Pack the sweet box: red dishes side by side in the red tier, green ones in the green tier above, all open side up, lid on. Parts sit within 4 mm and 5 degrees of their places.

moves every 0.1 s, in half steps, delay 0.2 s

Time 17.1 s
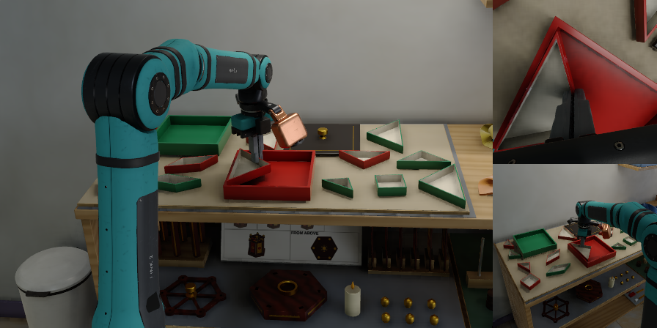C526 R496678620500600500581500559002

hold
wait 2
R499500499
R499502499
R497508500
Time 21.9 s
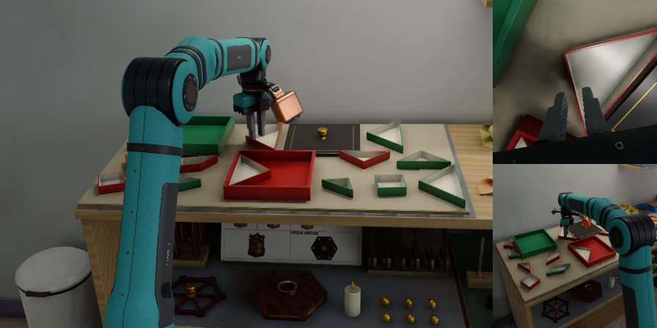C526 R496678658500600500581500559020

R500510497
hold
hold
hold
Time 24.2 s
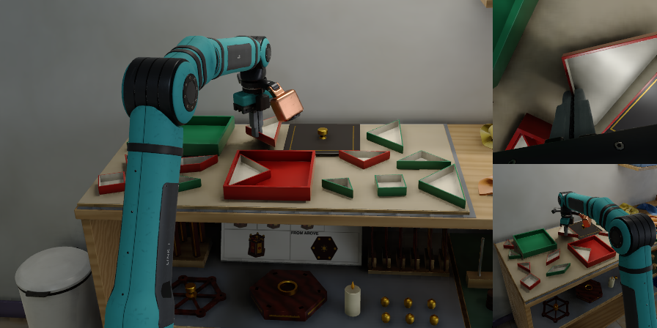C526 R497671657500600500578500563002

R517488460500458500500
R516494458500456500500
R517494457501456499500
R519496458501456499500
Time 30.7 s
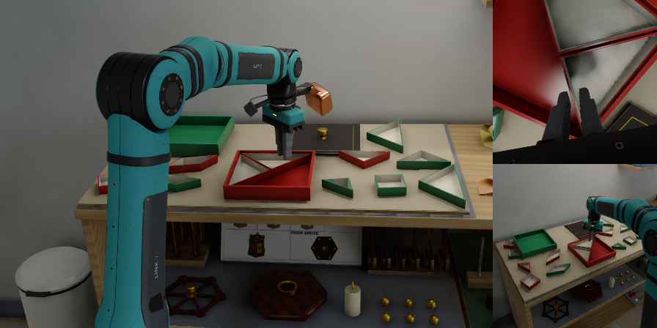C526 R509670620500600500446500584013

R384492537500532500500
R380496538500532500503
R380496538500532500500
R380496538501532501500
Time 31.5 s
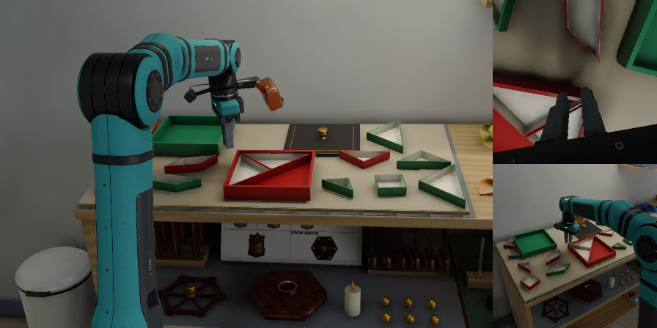C526 R474669632501600500477500597016

R413502526500524500500
R431510520499520501497
R456514511
R477516505
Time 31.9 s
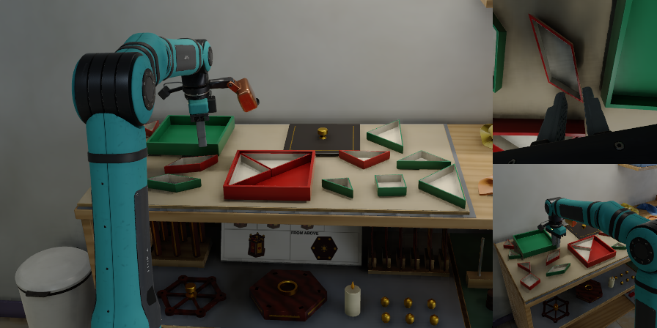C526 R457670637501600500493500600018

R493510498501502501500
hold
R500500497
hold
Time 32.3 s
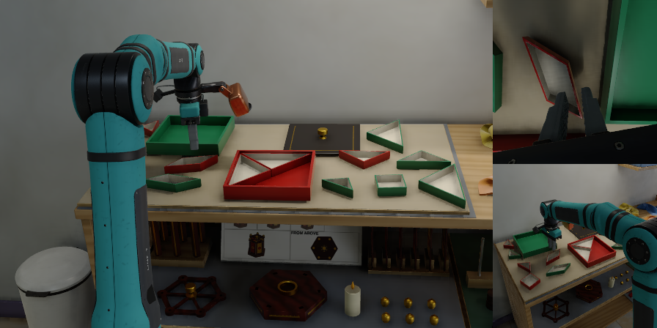C526 R455672638500600500495500600018

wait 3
R500502497
R500508497
R499520496500498500500
R497530494
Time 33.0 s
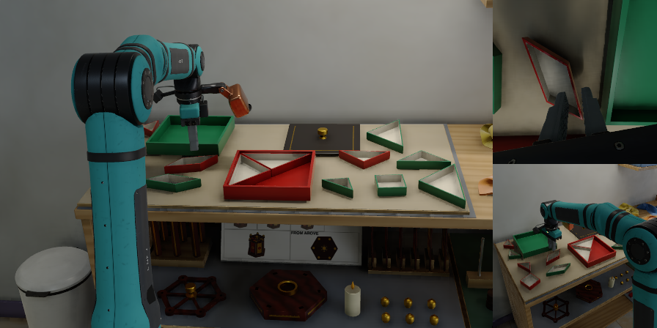C526 R455673638500600500495500600018

R499534496
R500534497
R500528497
R500520497
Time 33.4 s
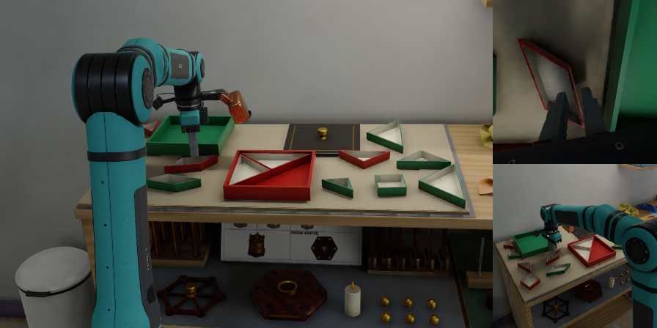C526 R455679637500600500494500600018

hold
hold
hold
hold
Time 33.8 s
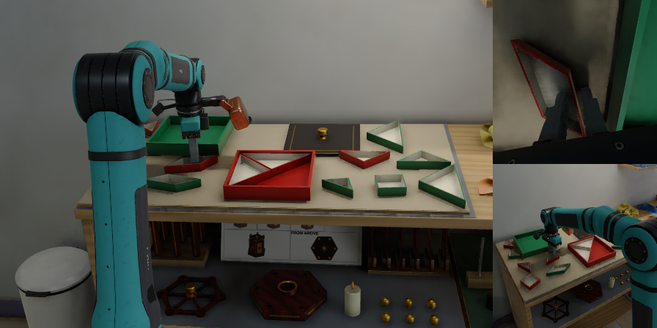C526 R455681637500600500494500600018

R501498499500500500482
hold
hold
hold
hold
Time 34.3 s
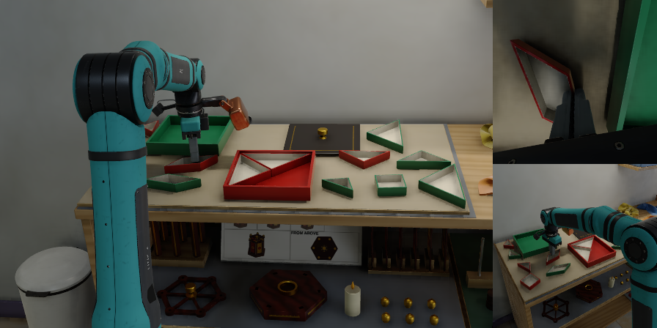C526 R455682637500600500494500600002

hold
R500486497
R502472496
R502450496
R507434490
R529432473500504500500
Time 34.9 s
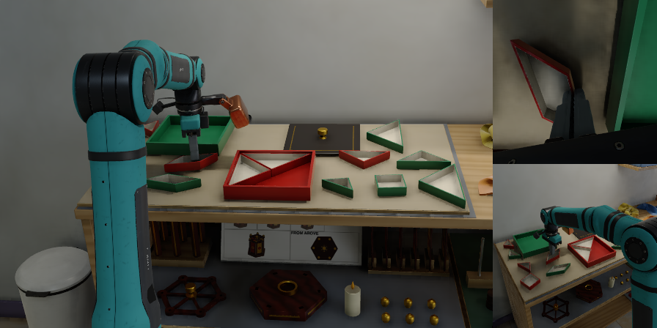C526 R455678637500600500494500600002

R556440448500508500500
R581460425500512500500
R594478410500512500500
R601490403500514500500
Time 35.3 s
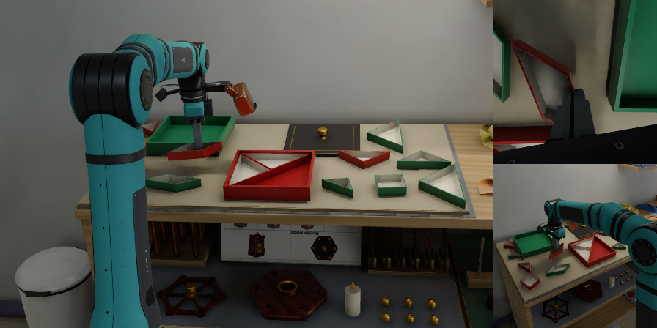C526 R462669631500600500497500600002

R603494402500514500500
R604498404499514499500
R603498405499514499500
R598498409499514499500
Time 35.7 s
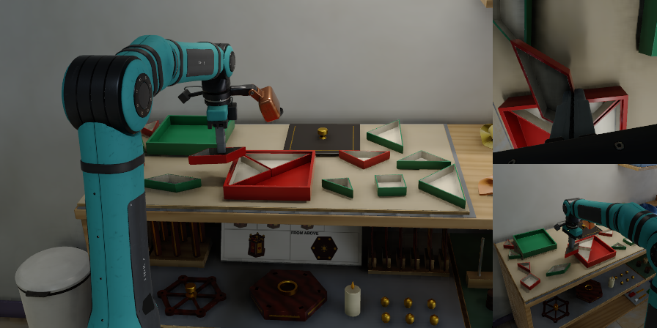C526 R479668616499600501505500600002

R592498414499512499500
R581502425499510499500
R565504440500508497500
R543512461
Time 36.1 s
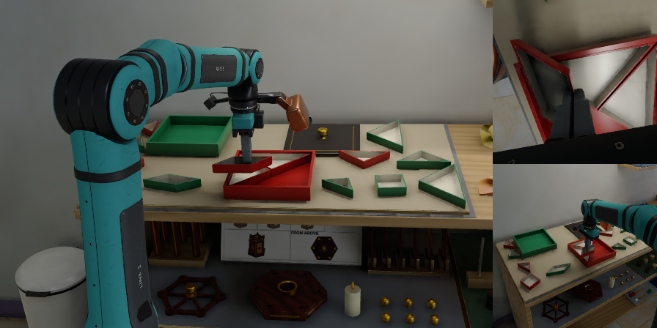C526 R495668600499600500513500599002

R523516478
R510512490500502500500
hold
R500500497
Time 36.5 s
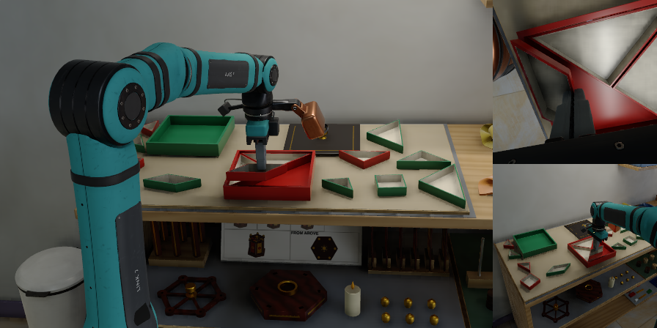C526 R500671597500600500515500599002

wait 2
R500502500
R500510500
R500520500
R500526500
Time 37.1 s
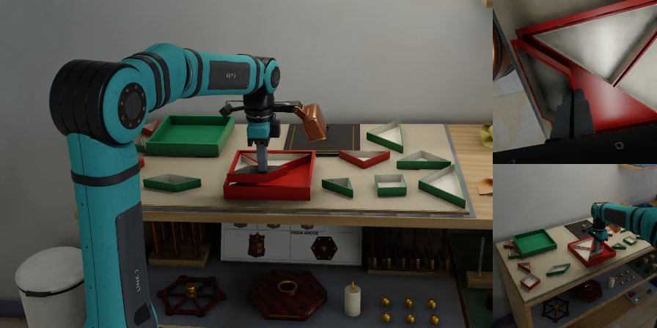C526 R500671597500600500515500599002

R500530500
R499530499
R499522499
R499516499
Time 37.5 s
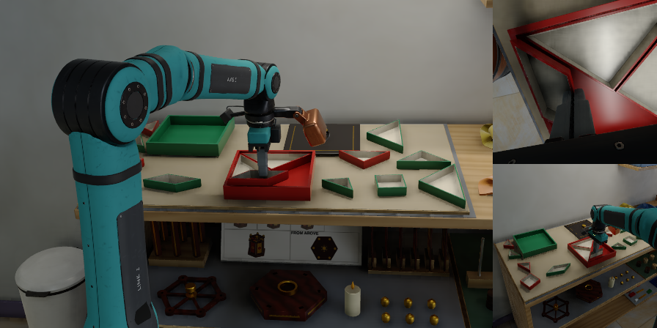C526 R500676597500600500515500599002

hold
hold
hold
hold
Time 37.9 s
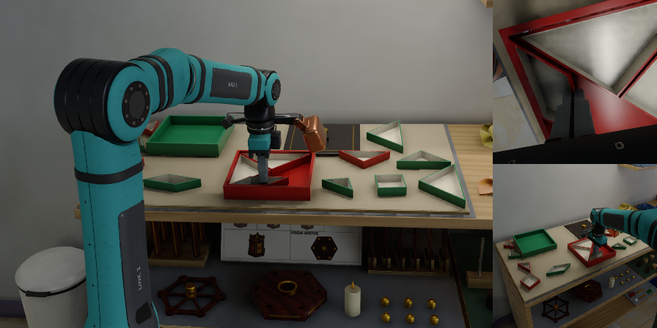C526 R500679597500600500515500599002

R499498499
R497500500
R497502500
R497504500
R499506499
R500504500
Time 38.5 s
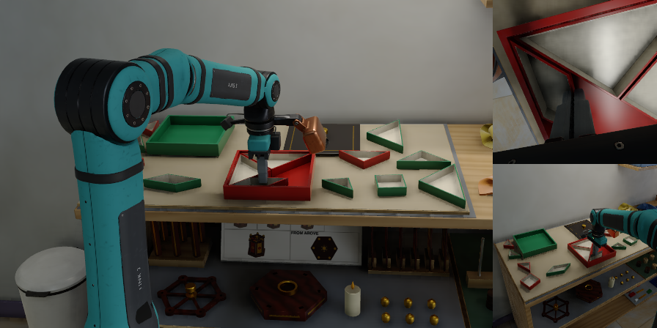C526 R499679597500600500515500599002

R500502500
hold
hold
R499500499500500500515
R499500499500500500511
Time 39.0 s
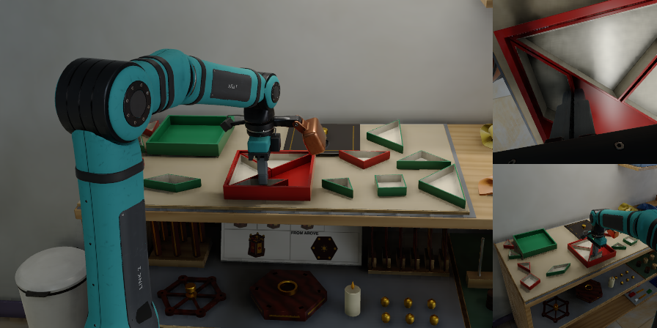C526 R500680597500600500515500599002

hold
hold
hold
hold
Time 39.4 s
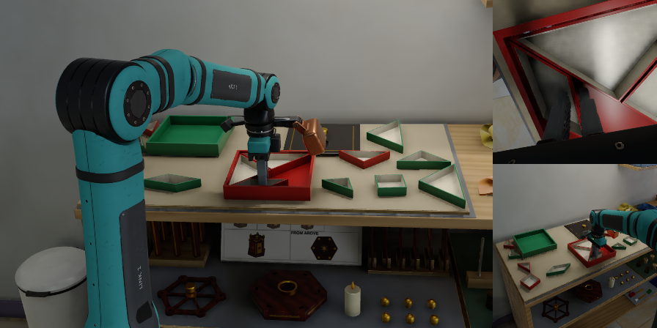C526 R499680597500600500515500599013

R499488499
R500474500
R499452501
R494438508
R472438531500506500500
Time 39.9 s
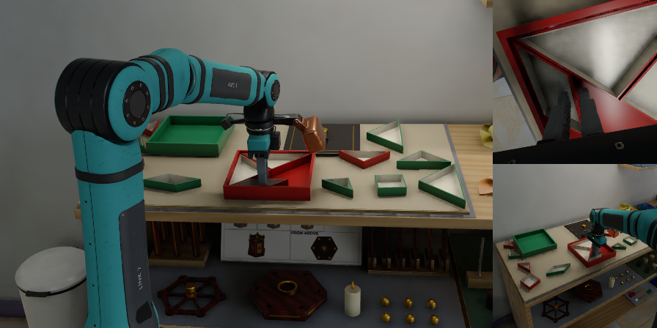C526 R499676598500600500515500599013

R447446557500512500500
R425466581500518500500
R413482594500520500500
R407494600500522500500
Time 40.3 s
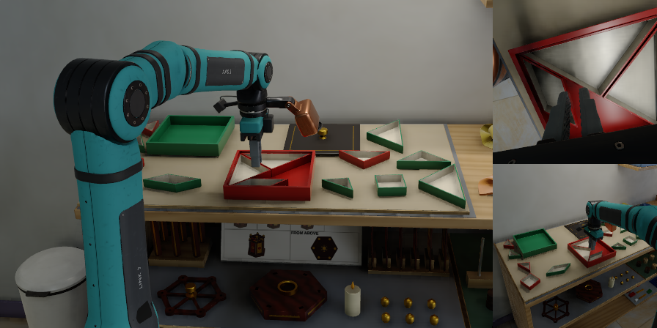C526 R493668605500600500520500598013

R404498602501522501500
R404500602501522501500
R405498604501522501504
R405498604501522501500
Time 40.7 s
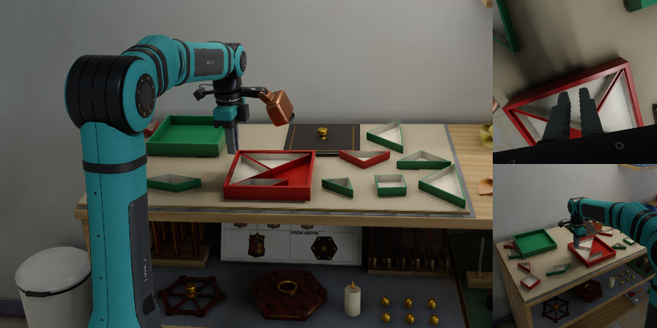C526 R476668624501600500534500594013

R405496604501522501500
R404496602501522501500
R404496600501522501500
R404498600501522501500
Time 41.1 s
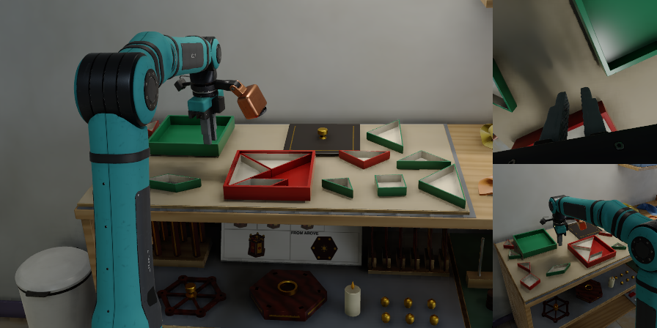C526 R462668639501600500544500590017

R406498598501522501503
R407498597501522501500
R409496596501522501497
R410496597501522501500
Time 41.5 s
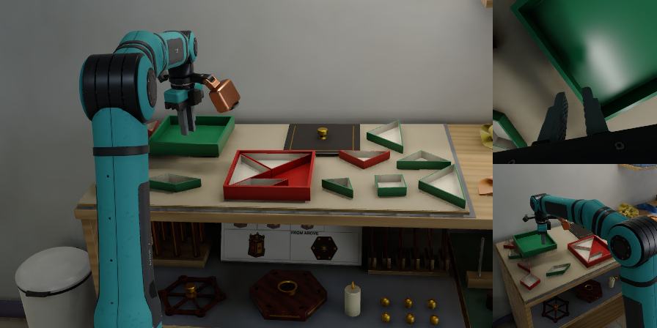C526 R447668656501600500555500583020

R411496598501522501500
R411496601501522501500
R408498601501522501500
R410498597501520501500
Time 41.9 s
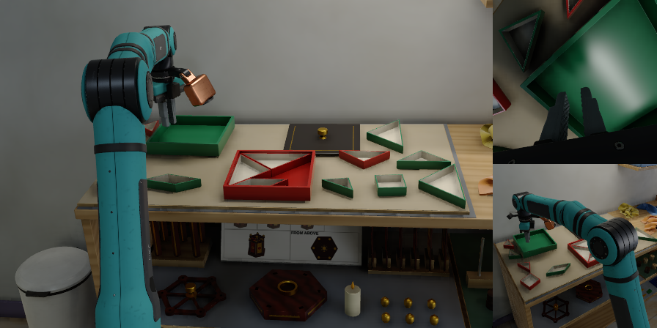C526 R432667672501600500565500576017

R414500590500520500500
R428506575500516500500
R443512559501512501500
R465518535501508501500
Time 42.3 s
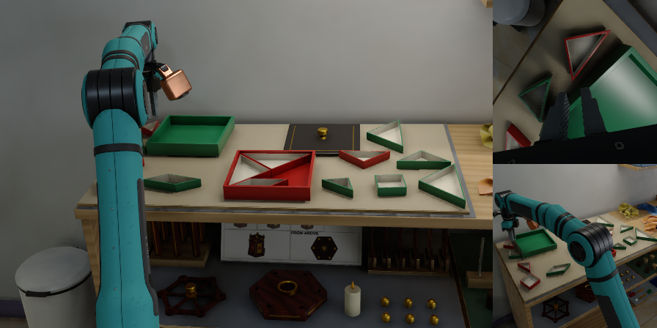C526 R418668688501600500574499568017

R482518516
R494512505
hold
hold
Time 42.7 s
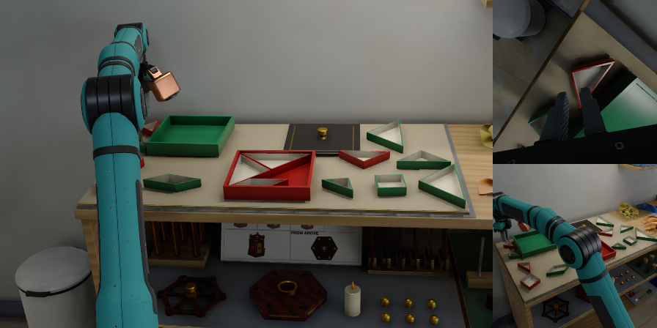C526 R414671693501600500576499565017

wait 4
R503496497
hold
hold
hold
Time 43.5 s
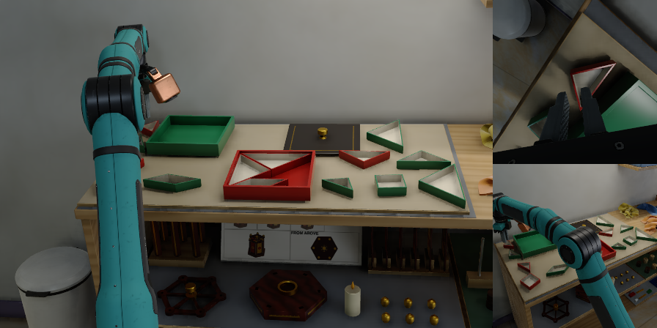C526 R414671693500600500576500565017

hold
R502502496
R502510496
R502524496
R502534496500498500500
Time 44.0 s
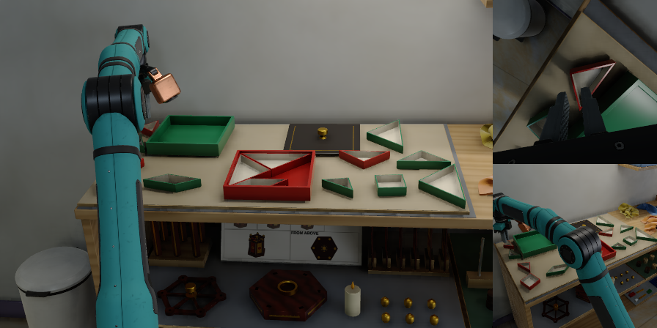C526 R414673693500600500576500565017

R502540496
R502540496
R503530497
R503522497
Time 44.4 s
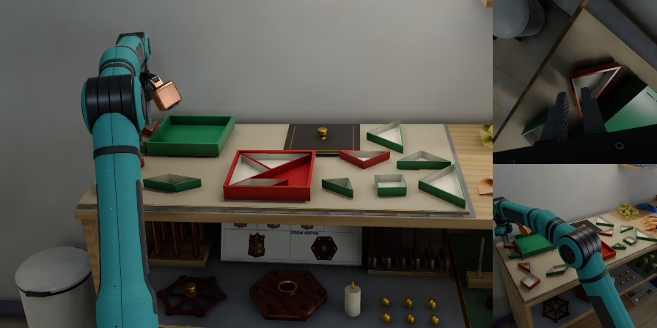C526 R414678693500600500575500566017

hold
R500504497
hold
hold
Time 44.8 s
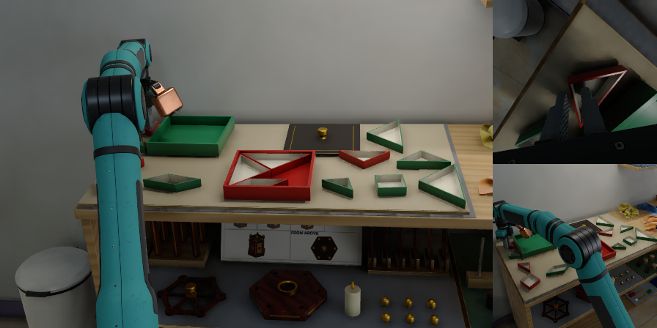C526 R414682692500600500575500566017

hold
R501496499500500500483
hold
hold
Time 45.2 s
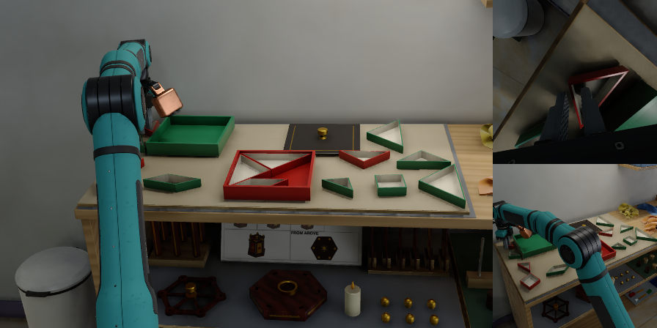C526 R414682692500600500575500566004

R500496497
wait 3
R501486499
R501472499
R501450499
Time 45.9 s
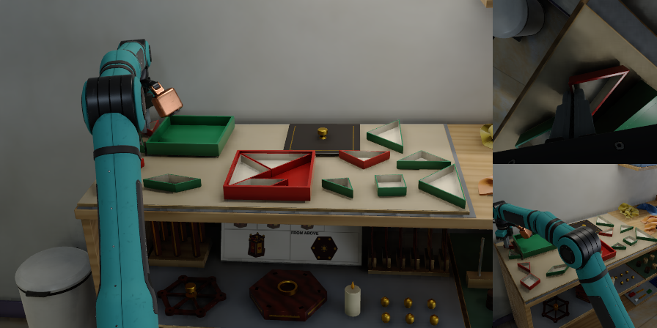C526 R414682692500600500575500566002

R506434495
R525426480
R550428462
R576446443501502501500
